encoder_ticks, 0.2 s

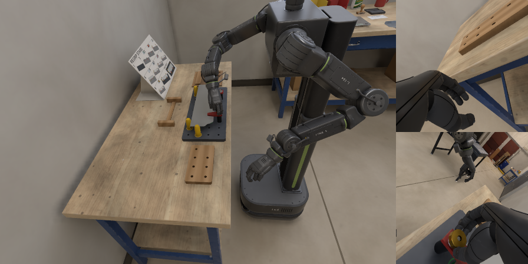R joints 62 18 -88 104 76 -55 -23, 349 100 935, 0 -1 -100, -25 97 -1, 19, tips 7 24 104, 20 56 105, 6 55 104, -8 34 49, -18 33 44. L joints -61 8 31 130 14 -31 23, 193 423 847, 14 9 -99, -85 -50 -17, 22, tips 13 -22 104, 20 -57 105, 5 -57 105, -8 -34 55, -18 -33 50. Torso joints 807. Base. Camera 278 945 1593, 16 -72 -68, -99 -12 -11
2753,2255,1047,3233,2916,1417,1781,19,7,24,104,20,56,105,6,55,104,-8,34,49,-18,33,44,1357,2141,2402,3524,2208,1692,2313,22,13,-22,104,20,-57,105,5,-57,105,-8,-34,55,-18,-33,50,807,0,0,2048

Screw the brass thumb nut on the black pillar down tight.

2723,2280,1054,3302,2738,1424,2041,3,19,52,93,18,43,101,5,43,99,-8,34,48,-18,34,44,1357,2141,2402,3524,2208,1692,2313,22,13,-22,105,20,-56,105,5,-57,106,-9,-34,55,-18,-33,49,807,0,0,2048
